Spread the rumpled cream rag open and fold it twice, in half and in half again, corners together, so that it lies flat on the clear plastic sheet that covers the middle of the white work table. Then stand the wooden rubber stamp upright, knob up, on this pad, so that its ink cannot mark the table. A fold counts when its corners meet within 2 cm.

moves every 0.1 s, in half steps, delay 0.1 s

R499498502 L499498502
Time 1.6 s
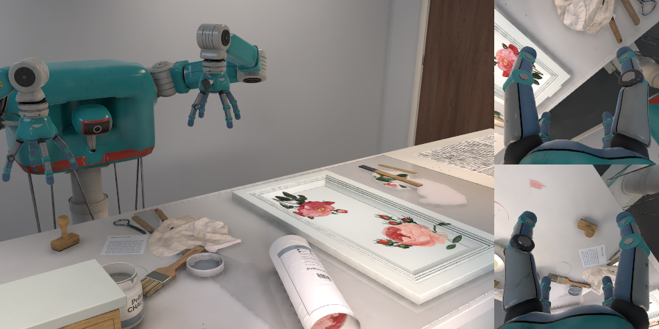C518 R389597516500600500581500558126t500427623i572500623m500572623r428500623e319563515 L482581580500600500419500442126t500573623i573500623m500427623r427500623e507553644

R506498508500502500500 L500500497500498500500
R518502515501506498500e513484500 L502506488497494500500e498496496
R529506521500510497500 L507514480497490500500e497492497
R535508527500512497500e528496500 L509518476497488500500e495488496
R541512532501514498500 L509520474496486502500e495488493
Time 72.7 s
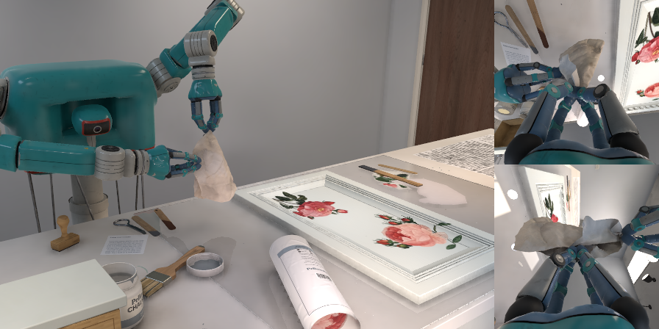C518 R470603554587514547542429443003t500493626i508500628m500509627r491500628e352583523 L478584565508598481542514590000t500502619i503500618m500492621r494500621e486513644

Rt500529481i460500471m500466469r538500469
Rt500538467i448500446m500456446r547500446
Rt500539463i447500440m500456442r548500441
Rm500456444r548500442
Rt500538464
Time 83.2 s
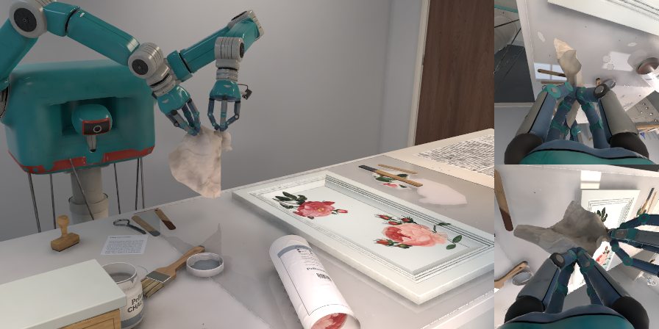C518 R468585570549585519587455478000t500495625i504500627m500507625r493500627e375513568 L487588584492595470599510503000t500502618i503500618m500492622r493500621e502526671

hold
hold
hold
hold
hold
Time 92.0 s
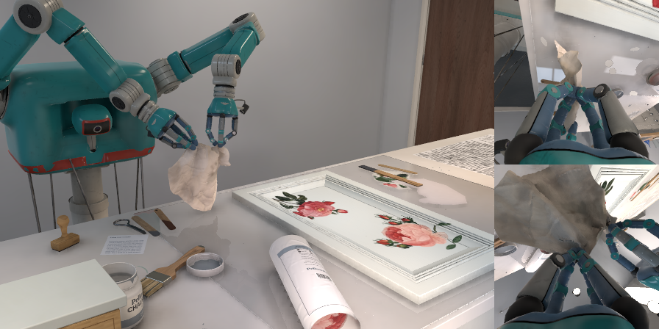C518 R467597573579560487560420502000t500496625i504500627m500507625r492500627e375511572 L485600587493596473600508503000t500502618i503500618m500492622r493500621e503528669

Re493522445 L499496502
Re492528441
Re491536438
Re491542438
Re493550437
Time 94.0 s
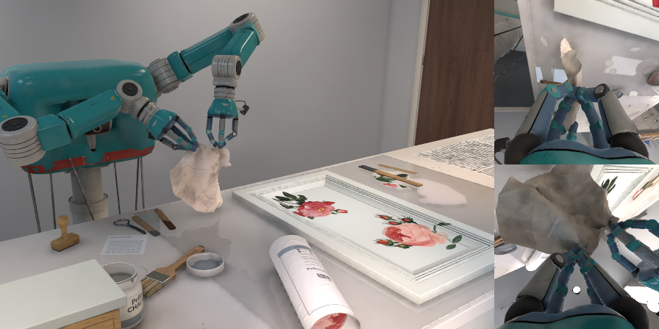C518 R467598572580558483559420504000t500496625i504500627m500507625r492500627e371584535 L486601586493596473600508504000t500502618i503500618m500492622r493500621e503528668

R511524486478512489500 L509520486
R511524486481510495500 L510522488
R510522485487506503500 L510522488
R511522483494504508500 L510522485
R513524482495504509500m500456447 L511522481
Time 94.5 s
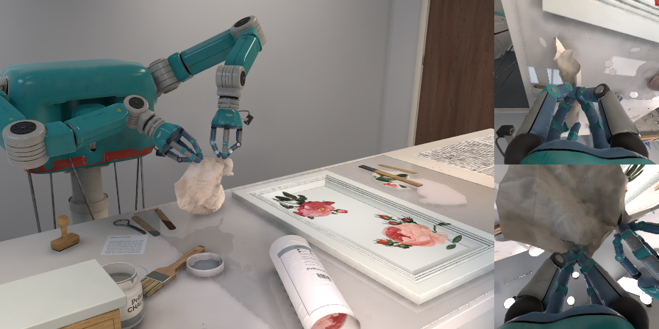C518 R471605567579552468558419512000t500496625i504500627m500507625r492500627e373587537 L488608582493596473600508503000t500502618i503500618m500492622r493500621e504530664

R514526477495504509500 L514524477
R516526474497506510500 L516522477
R518526476497506510500 L516524477501500498500
R518524476495504509500 L518524476
R516524474495504509500 L516526474
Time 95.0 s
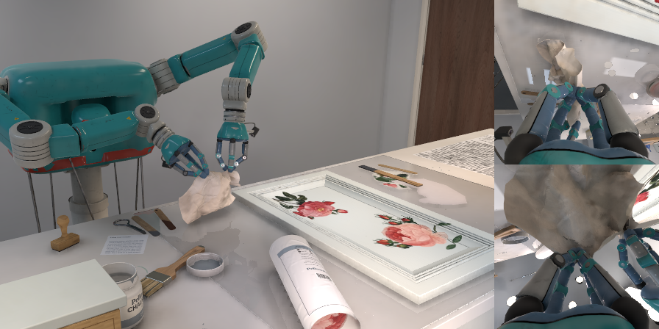C518 R475613560573558463565425512000t500496625i504500627m500507625r492500627e375587540 L493615576493596474600508504000t500502618i503500618m500492622r493500621e505534656

R515524476497504510500 L515526473
R515524479499502507500 L515524476
R515522479502500504500 L515524479501500498500
R516524477506498502500 L515522479
R515524476507496501500 L515522479
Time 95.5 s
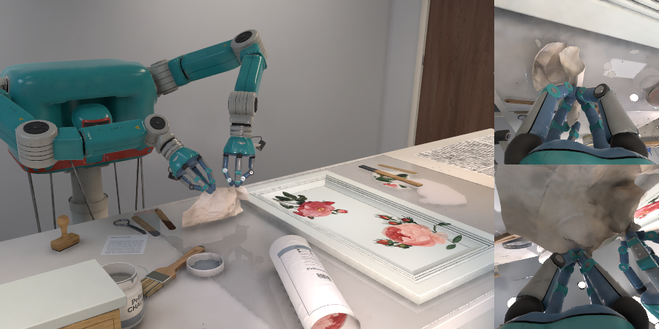C518 R480621553568562461570430512000t500496625i504500627m500507625r492500627e377588542 L498624569494597475600507504000t500502618i503500618m500492622r494500621e505540648

R515522476508496499500 L515522479500500500500
R515520476508498499500 L515522479
R515520479507498501500 L515522479
R515520479507496501500 L514522480501500498500
R512520479507496501500 L514520480
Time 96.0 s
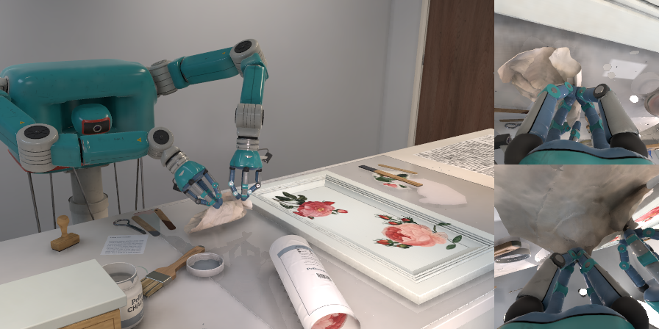C518 R484628546569565468570429508000t500496625i504500627m500507625r492500627e377591543 L502631562494597475600507504000t500502618i503500618m500492622r494500621e504547641

R512520479507498501500 L511516481
R513518482507498501500 L510516482
R511514483507496498500 L511514483500500500500
R510512482507496498500 L510514485
R508512484507498498500 L509510486
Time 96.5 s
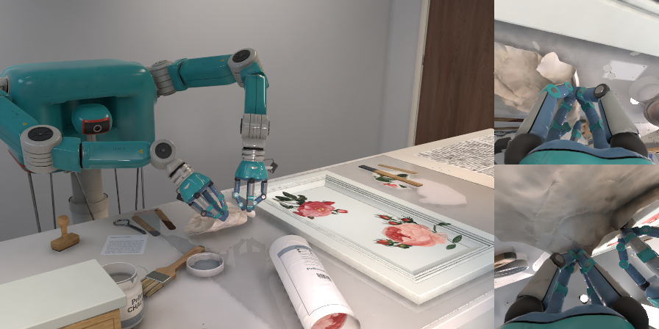C518 R488634540570567475570429506000t500496625i504500627m500507625r492500627e378592546 L506636557494597476600507504000t500502618i503500618m500492622r494500621e503553635

R509510486504498498500 L507510488
R507510488504496498500 L507508488
R506508489506498499500 L507508488
R506508489506498499500 L508508491
R506506492 L508506491
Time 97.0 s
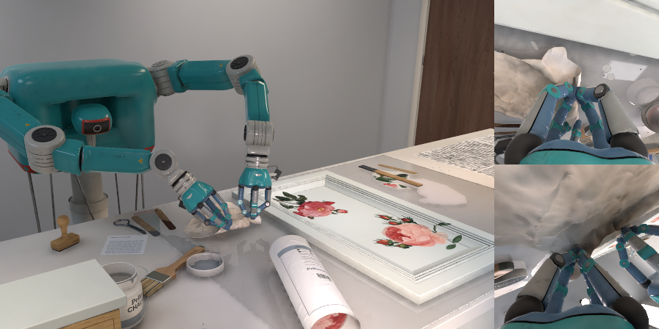C518 R490638536571567480569428503000t500496625i504500627m500507625r492500627e380593548 L508639553494597476600507503000t500502618i503500618m500492622r494500621e501558631

R505504494503498500500 L505504491
R504502495 L502502494
R500500497501500498500
hold
hold
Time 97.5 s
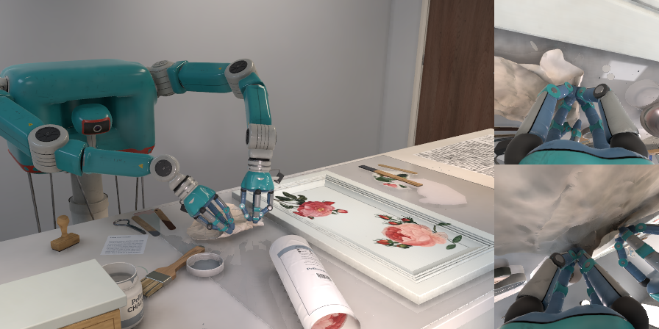C518 R492639535572567482568427503000t500496625i504500627m500507625r492500627e381593550 L509641551494597476600507503000t500502618i503500618m500492622r494500621e500560629

hold
hold
hold
hold
hold
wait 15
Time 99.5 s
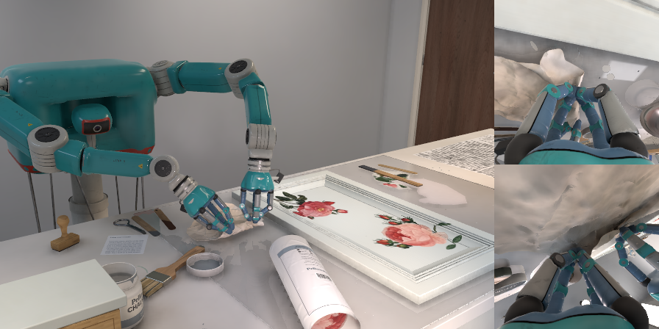C518 R492639535572567482568427503000t500496625i504500627m500507625r492500627e381593550 L509641551494597476600507504000t500502618i503500618m500492622r494500621e500560629

hold
hold
hold
hold
hold
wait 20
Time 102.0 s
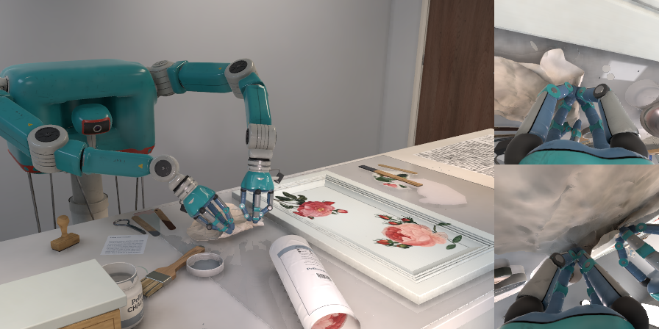C518 R492639535572567482568427503000t500496625i504500627m500507625r492500627e381593550 L509641551494597476600507504000t500502618i503500618m500492622r494500621e500560629

hold
hold
hold
hold
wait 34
R497492503 L497492503
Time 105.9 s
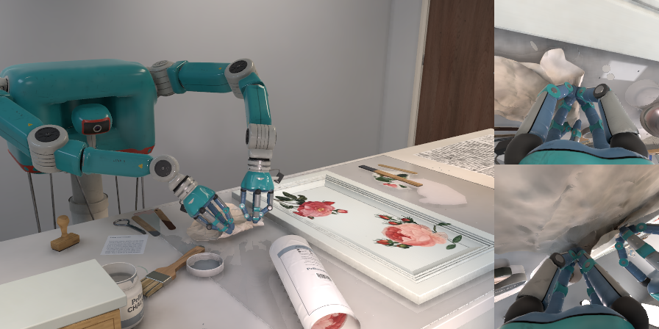C518 R492639535572567482568427503000t500496625i504500627m500507625r492500627e381593550 L509641551494597476600507504000t500502618i503500618m500492622r494500621e500560629

R496486505502498501500 L499486504
R496482505503498503500 L499484504
R495482506 L496482505497500500500
R495480509502500504500 L496482507
R494480511503498505500 L495480509497500500500
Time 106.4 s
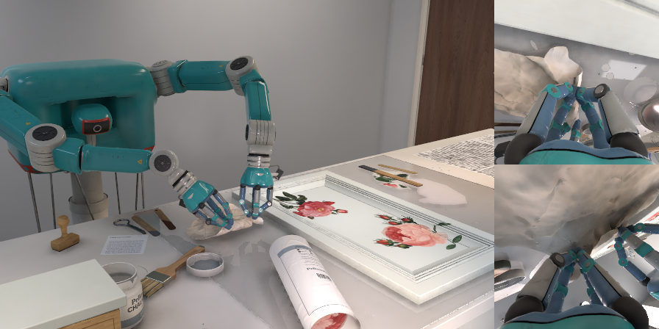C518 R491636536572568484569428502000t500496625i504500627m500507625r492500627e381592548 L509638552494597475600507504000t500502618i503500618m500492622r494500621e501558631

R493478512 L494482511497500500500
R491480514503498503500 L494482513497500500500
R491480514505498504500e497486487 L491482514497500500500
R490480518506498505500 L491482514497500500500
R488482521506498505500 L492484516498500499500e503478515
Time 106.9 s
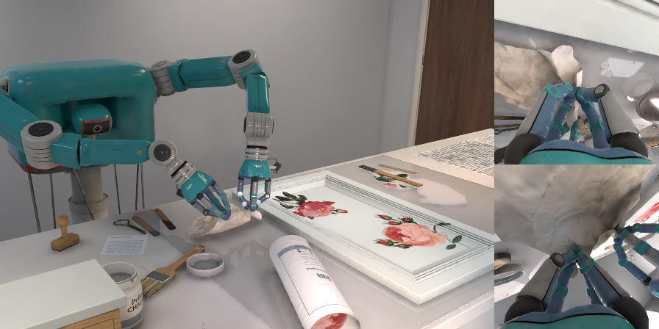C518 R489631539569571487572430501000t500496625i504500627m500507625r492500627e380589546 L507634555494596473600508504000t500502618i503500618m500492622r494500621e503554635

R485484521505498507500 L489482519497500497500
R484484523505498507500 L485484521
R484486526505498507500 L487488525497500500500
R483488527506498508500 L487490525497500500500
R483492527506498508500 L485494524497500500500
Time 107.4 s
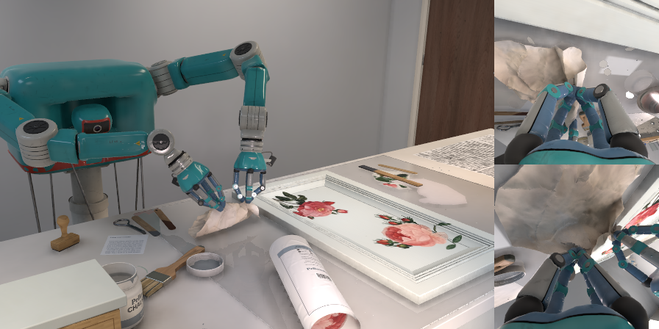C518 R485628545565575492576435499000t500496625i504500627m500507625r492500627e378587543 L504630560495595470600507503000t500502618i503500618m500492622r494500621e504548641

R484494526506500505500 L485496524497500497500
R485500524505500507500 L487498525497500497500
R485502527505500507500 L485500524
R485504527505500507500 L486502523498500499500
R486506523505500507500 L486502523497500497500
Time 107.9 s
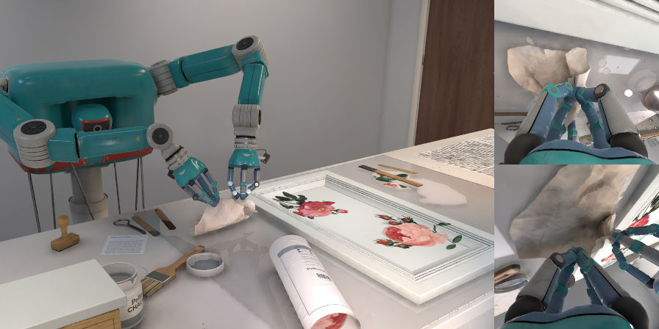C518 R481628553561579496579439496000t500496625i504500627m500507625r492500627e377587542 L501631567496595468600506503000t500502618i503500618m500492622r494500621e506545646

R485506521505498507500 L485504521496500499500
R486506523505498507500 L488506521
R489506519506500505500 L490506518497500497500
R489508519505500504500 L492506516
R487510518502500504500 L490508515497500497500
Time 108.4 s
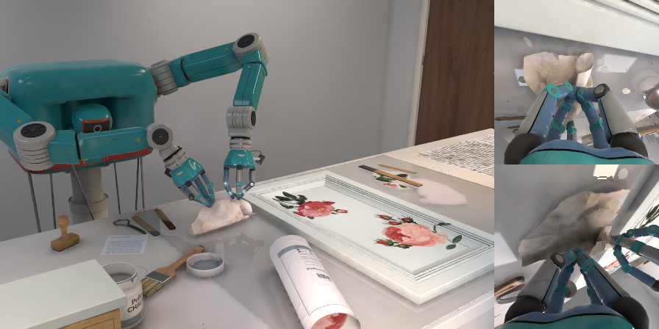C518 R478631558556583500582444493000t500496625i504500627m500507625r492500627e377589542 L498633572498594465600504503000t500502618i503500618m500492622r494500621e506543650

R489510517502500504500 L490508515e497492500
R492510516503500503500 L493508515498500499500
R493510512503500503500 L493508512498500499500
R494510511502500504500 L494508511498498499500
R494510511502500504500 L495506509498498499500
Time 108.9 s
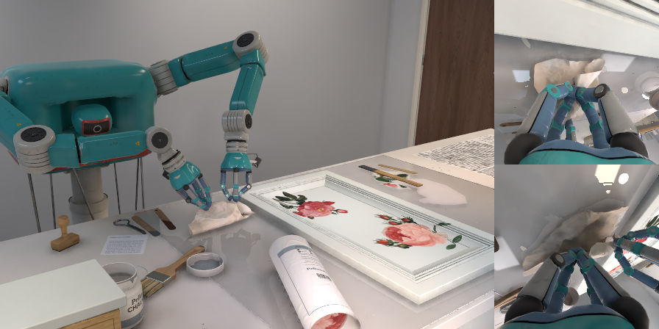C518 R475635562554584502584446492000t500496625i504500627m500507625r492500627e376591543 L496636575499593463600503504000t500502618i503500618m500492622r494500621e506542651

R494508508 L495504506498500499500
L496502505
hold
L499496502
hold
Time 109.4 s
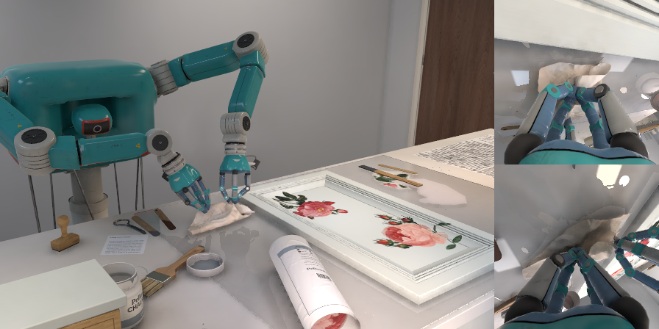C518 R475637563553585502585447492000t500496625i504500627m500507625r492500627e376593543 L495638576500593462600502504000t500502618i503500618m500492622r494500621e506542651

hold
hold
hold
hold
hold
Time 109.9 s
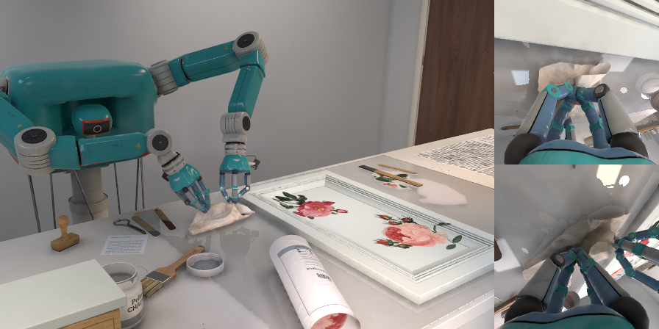C518 R475637563553585502585447492000t500496625i504500627m500507625r492500627e376592543 L495638576500593462600502504000t500502618i503500618m500492622r494500621e506542651

hold
hold
hold
hold
hold
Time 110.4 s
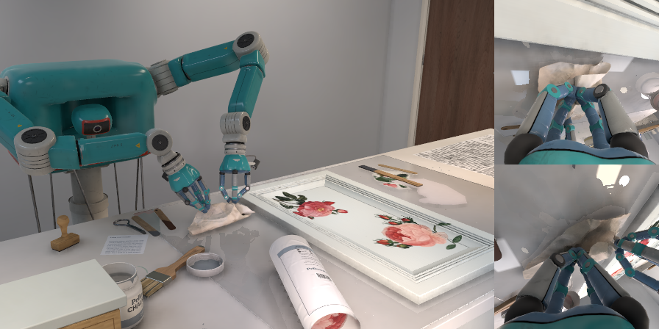C518 R475637563553585502585447492000t500496625i504500627m500507625r492500627e376592543 L495638576500593462600502504000t500502618i503500618m500492622r494500621e506542651

hold
hold
hold
hold
hold
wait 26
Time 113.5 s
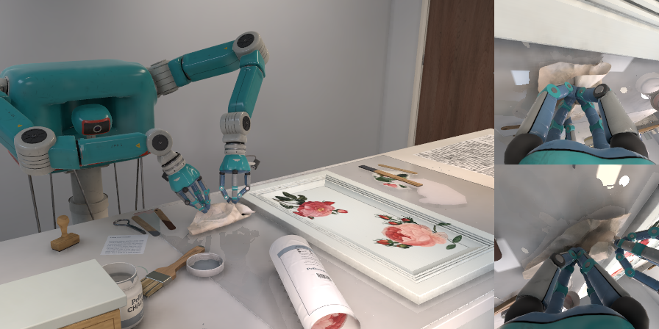C518 R475637563553585502585447492000t500496625i504500627m500507625r492500627e376592543 L495638576500593462600502504000t500502618i503500618m500492622r494500621e506542651

R500496503500502500500
hold
hold
hold
hold
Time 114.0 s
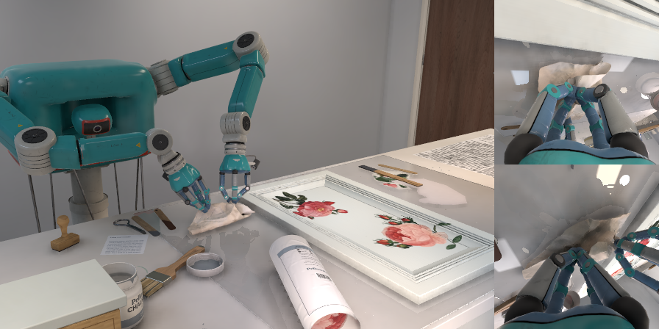C518 R475637563553585502585447491000t500496625i504500627m500507625r492500627e376592543 L495638576500593462600502504000t500502618i503500618m500492622r494500621e506542651

hold
hold
hold
hold
hold
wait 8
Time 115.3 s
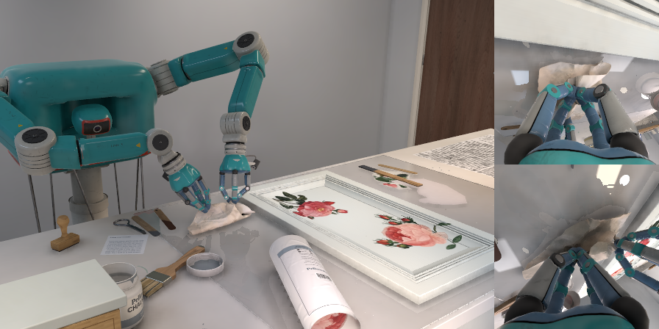C518 R475637563553585502585447491000t500496625i504500627m500507625r492500627e376592543 L495638576500593462600502504000t500502618i503500618m500492622r494500621e506542651

hold
hold
hold
hold
hold
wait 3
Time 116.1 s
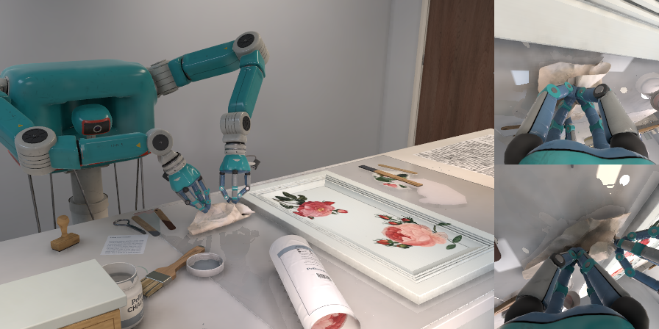C518 R475637563553585502585447491000t500496625i504500627m500507625r492500627e376592543 L495638576500593462600502504000t500502618i503500618m500492622r494500621e506542651

hold
hold
hold
hold
hold
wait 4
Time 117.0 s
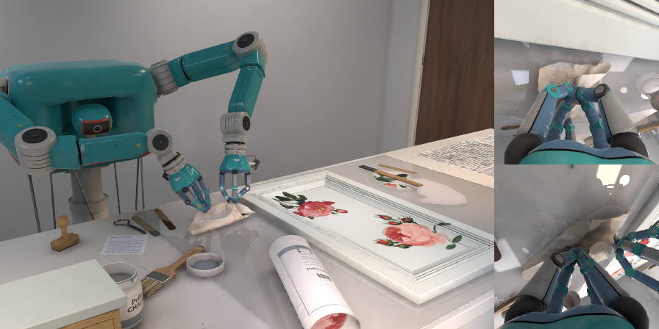C518 R475637563553585502585447491000t500496625i504500627m500507625r492500627e376592543 L495638576500593462600502504000t500502618i503500618m500492622r494500621e506542651

hold
hold
hold
hold
hold
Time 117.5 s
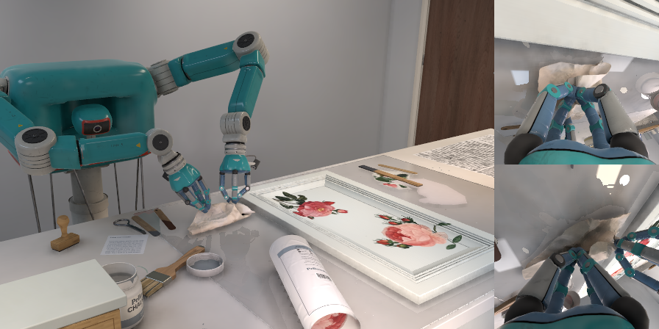C518 R475637563553585502585447491000t500496625i504500627m500507625r492500627e376592543 L495638576500593462600502504000t500502618i503500618m500492622r494500621e506542651

hold
L499494504503500500500
L498490506508500499500
R499496502501500498500 L498488506513500500500
R499498502 L498488506516500500500
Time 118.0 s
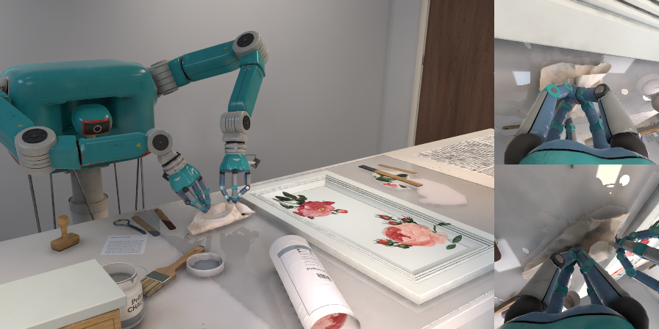C518 R475637563553585502585447491000t500496625i504500627m500507625r492500627e376592543 L495637577500594465600502504000t500502618i503500618m500492622r494500621e506542651

R497498503501498498500 L496486507517500501500
R496498505 L495486509519502503500
R496496505503500500500 L495488512520502501500
R499496504 L495492512522500502500
R499496504501500498500 L495494509522500502500
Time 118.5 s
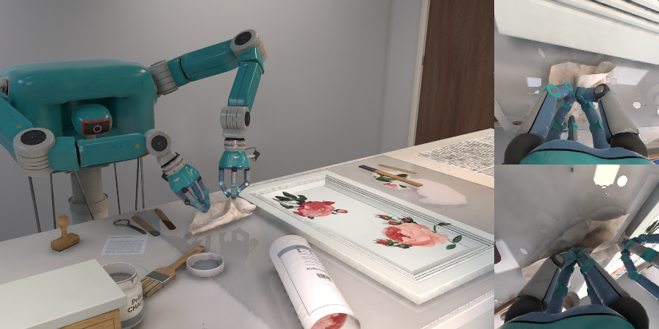C518 R474637564554584503584447491000t500496625i504500627m500507625r492500627e376593543 L494635579499598481600502504000t500502618i503500618m500492622r494500621e504540648

L495498509522500502500
R499498502501500498500 L495498509520500504500
R499498504 L497500510519500503500
R499496504501500498500 L497502510517500501500
R499496504 L498502509516500503500
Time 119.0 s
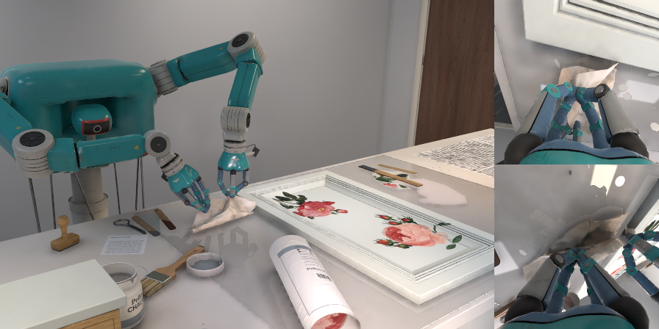C518 R475637564555584504583446490000t500496625i504500627m500507625r492500627e375594543 L493635582496600501600504504000t500502618i503500618m500492622r494500621e503542642

R499496502503498500500 L498500506513500503500
R499496504 L496500505510500500500
L496500505
L500498503503500500500
L500498503
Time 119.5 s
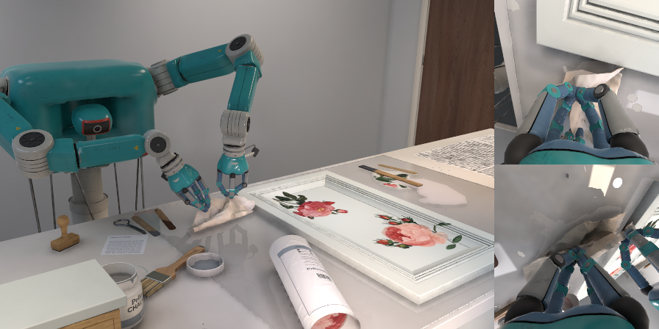C518 R474637565555583506583446490000t500496625i504500627m500507625r492500627e375594543 L493636584495599512600505505000t500502618i503500618m500492622r494500621e501543638

hold
hold
hold
hold
hold
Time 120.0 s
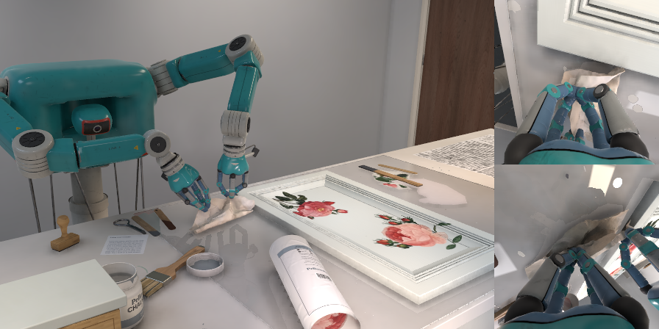C518 R475637565555583506583446490000t500496625i504500627m500507625r492500627e375594543 L493636584495599513600505505000t500502618i503500618m500492622r494500621e501544637

hold
hold
hold
hold
hold
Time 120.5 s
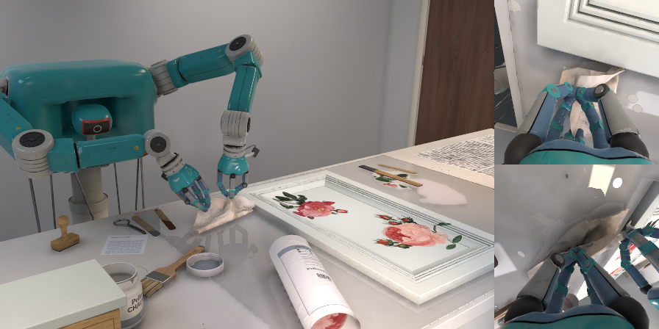C518 R475637565555583506583446490000t500496625i504500627m500507625r492500627e375594543 L493636584495599513600505505000t500502618i503500618m500492622r494500621e501544637

hold
hold
hold
hold
hold
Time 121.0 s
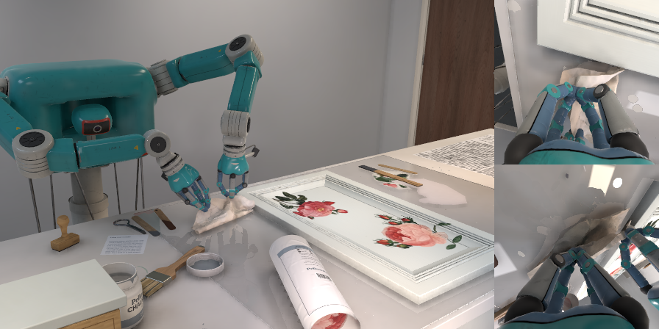C518 R475637565555583506583446490000t500496625i504500627m500507625r492500627e375594543 L493636584495599513600505505000t500502618i503500618m500492622r494500621e501544637

Rm500456448
hold
hold
hold
hold
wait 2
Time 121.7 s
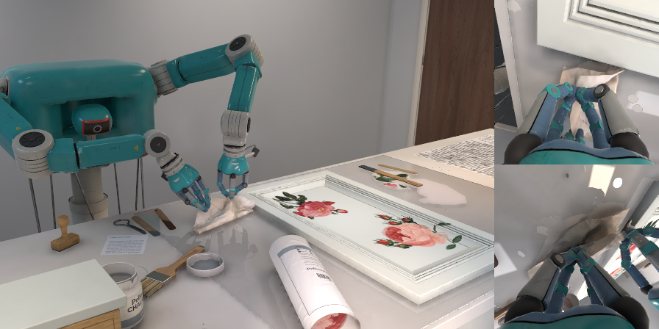C518 R475637565555583506583446490000t500496625i504500627m500507625r492500627e375594543 L493636584495599513600505505000t500502618i503500618m500492622r494500621e501544637

hold
hold
hold
hold
hold
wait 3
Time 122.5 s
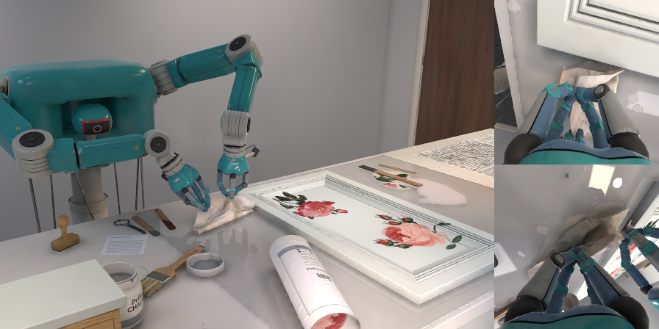C518 R475637565555583506583446490000t500496625i504500627m500507625r492500627e375594543 L493636584495599513600505505000t500502618i503500618m500492622r494500621e501544637

hold
hold
hold
hold
hold
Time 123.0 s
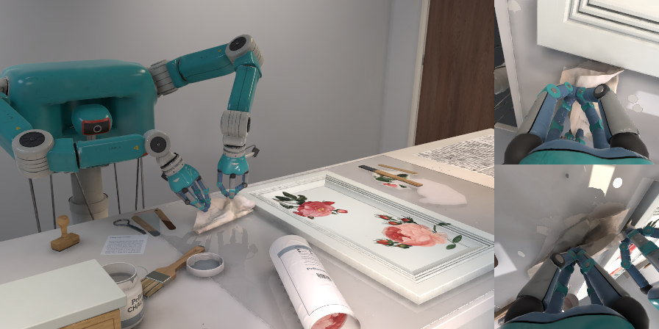C518 R475637565555583506583446490000t500496625i504500627m500507625r492500627e375594543 L493636584495599513600505505000t500502618i503500618m500492622r494500621e501544637

hold
hold
hold
hold
hold
